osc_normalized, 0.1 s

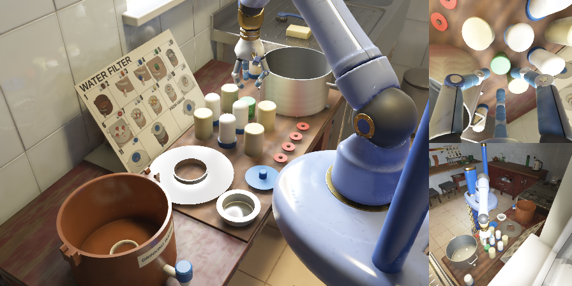R 568 -239 145, 0 0 -100, 93 37 0, 43, tips 0 -30 147, 26 14 146, -25 15 147. Base. Camera -144 671 805, 54 -57 -62, -73 -68 -1

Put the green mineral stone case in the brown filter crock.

[0.002, -0.002, -0.014, 0.000, 0.000, 0.000, 0.33, 0.000, -0.024, 0.000, 0.018, 0.013, 0.000, -0.018, 0.010, 0.000, 0.000, 0.000, 0.000]
